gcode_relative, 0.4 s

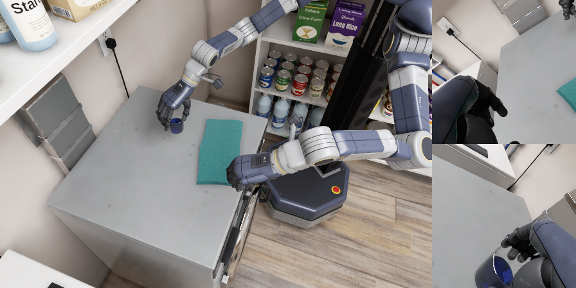R 696 -32 105, 14 4 -99, 95 29 15, 53, tips 16 19 124, 21 93 127, 4 81 125, -12 84 122, -28 87 109. L 632 305 177, 15 -9 -98, -86 47 -18, 22, tips 15 -21 124, 15 -73 125, 6 -43 74, -10 -40 66, -22 -39 60. Camera 854 642 845, -25 -56 -79, -91 41 0

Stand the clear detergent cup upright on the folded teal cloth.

T1 G91 G1 X-64.1 Y59.7 Z-0.6 A0.2 B0.4 C7.2 S38.0
T1 M100 (thumb) -1.3 1.3 -0.5
T1 M100 (little) 0.0 -1.0 0.0
T2 G91 G1 X0.0 Y0.0 Z0.0 A0.0 B0.0 C0.0 S22.2
